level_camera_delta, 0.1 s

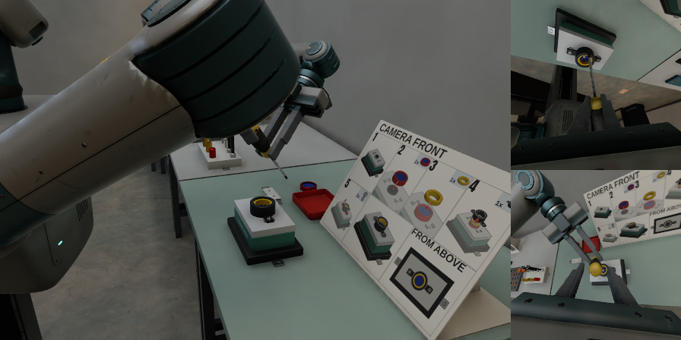R -16 210 757, 44 77 47, 14 46 -88, 56. L 24 280 801, -49 69 -53, 73 0 -68, 24. Base. Camera 511, 0 37 93, 100 1 0

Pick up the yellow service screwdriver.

R506511507477458474500 L500500500500500500477 B500500500
